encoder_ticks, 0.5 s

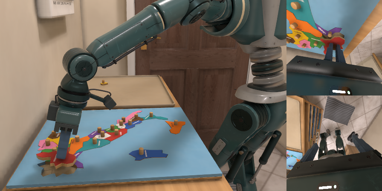R joints 96 34 -61 118 -69 115 -90, 331 -120 331, 0 0 -100, 0 -100 0, 110. L joints 78 118 -122 49 -49 49 -19, -26 831 60, 11 24 -96, -90 44 0, 10. Torso joints 441. Base. Camera -568 992 375, 77 -55 -32, -59 -81 0
3140,2435,1354,3393,1266,3361,1027,110,2934,3396,658,2606,1487,2604,1833,10,441,0,0,2048

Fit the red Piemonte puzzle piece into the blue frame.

3140,2435,1354,3393,1266,3361,1027,110,2960,3389,627,2594,1492,2596,1825,0,441,0,0,2048
